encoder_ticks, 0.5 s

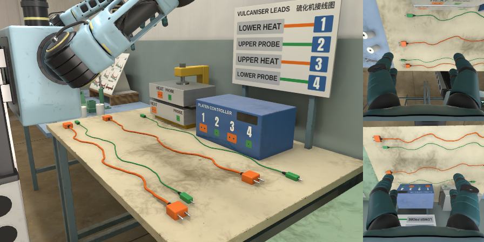R joints 130 31 -77 96 131 -115 -11, 339 -88 421, 0 -1 -100, 0 100 -1, 112, tips 19 -66 131, 19 66 131, -19 66 131, -19 -66 131. L joints 126 59 -92 96 112 -115 131, 434 307 344, 0 -1 -100, 0 -100 1, 112, tips 19 66 131, 19 -66 131, -19 -66 131, -19 66 131. Torso joints 696. Base. Camera -110 -877 375, 56 78 -27, 81 -59 -1
3523,2400,1169,3145,3541,738,1924,112,19,-66,131,19,66,131,-19,66,131,-19,-66,131,3476,2723,996,3136,3322,734,3538,112,19,66,131,19,-66,131,-19,-66,131,-19,66,131,696,0,0,2048

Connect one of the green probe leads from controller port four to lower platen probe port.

3520,2395,1166,3137,3536,738,1919,112,19,-66,131,19,66,131,-19,66,131,-19,-66,131,3472,2720,993,3128,3318,737,3532,112,19,66,131,19,-66,131,-19,-66,131,-19,66,131,696,0,1,2048
